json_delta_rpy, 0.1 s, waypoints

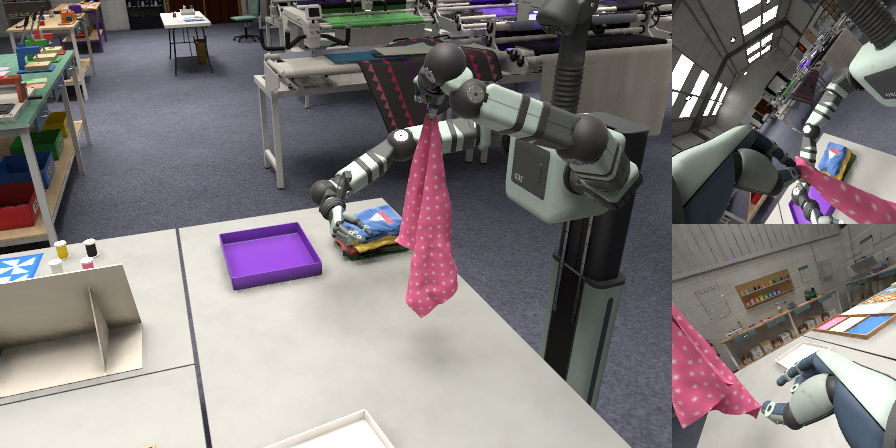R 571 -2 261, -66 68 -31, 72 69 -1, 14, tips 13 21 104, 13 58 106, 5 36 62, -9 33 56. L 472 116 581, -9 -37 -93, 22 90 -38, 0, tips 14 -33 104, 15 -44 104, 6 -38 53, -8 -36 47. Base. Camera 989 1164 893, -26 -86 -44, -95 30 -3

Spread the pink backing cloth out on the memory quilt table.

{"right": {"position": {"x": -13.2, "y": 18.6, "z": -0.1}, "rotation": {"roll": 0.7, "pitch": 0.6, "yaw": 1.7}, "thumb": {"thumb_x": -0.1, "thumb_y": 0.1, "thumb_z": 0.0}, "index": {"index_x": -0.1, "index_y": -0.3, "index_z": 0.0}, "middle": {"middle_x": -0.3, "middle_y": 0.4, "middle_z": -0.3}, "ring": {"ring_x": 0.0, "ring_y": 0.1, "ring_z": 0.0}}, "left": {"position": {"x": 0.0, "y": 0.6, "z": 0.2}, "rotation": {"roll": 0.1, "pitch": -0.1, "yaw": 0.4}, "thumb": {"thumb_x": -0.2, "thumb_y": -12.2, "thumb_z": -4.9}, "index": {"index_x": 1.0, "index_y": 9.4, "index_z": -4.1}, "ring": {"ring_x": 0.0, "ring_y": 0.8, "ring_z": 0.7}}, "base": {"forward": 0.1, "left": 0.2, "turn_left": 0.0}}
